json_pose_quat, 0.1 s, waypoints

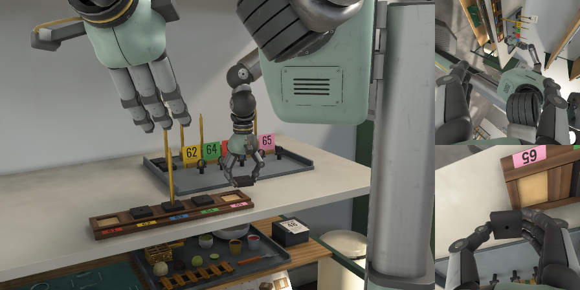R 304 -386 56, 1 0 -100, 86 51 1, 46, tips 0 -33 144, 23 30 146, 0 30 146, -23 30 147. L 206 366 478, 11 -87 -47, 24 -44 87, 126, tips 0 76 145, 23 -74 147, 0 -74 147, -23 -74 147. Base. Camera -37 876 527, 30 -91 -27, -95 -31 -3
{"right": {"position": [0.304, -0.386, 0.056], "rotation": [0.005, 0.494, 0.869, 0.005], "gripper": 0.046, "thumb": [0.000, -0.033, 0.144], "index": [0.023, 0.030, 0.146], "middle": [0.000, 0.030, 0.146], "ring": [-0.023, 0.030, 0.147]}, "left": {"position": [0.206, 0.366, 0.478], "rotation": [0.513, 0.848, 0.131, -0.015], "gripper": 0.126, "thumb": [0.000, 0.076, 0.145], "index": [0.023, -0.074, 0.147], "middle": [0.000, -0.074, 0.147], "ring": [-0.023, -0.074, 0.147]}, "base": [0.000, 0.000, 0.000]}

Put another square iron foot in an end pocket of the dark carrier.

{"right": {"position": [0.309, -0.370, 0.056], "rotation": [0.004, 0.492, 0.871, 0.005], "gripper": 0.031, "thumb": [0.000, 0.000, 0.132], "index": [0.023, 0.011, 0.141], "middle": [0.000, 0.011, 0.141], "ring": [-0.023, 0.010, 0.141]}, "left": {"position": [0.205, 0.366, 0.478], "rotation": [0.508, 0.851, 0.133, -0.014]}}
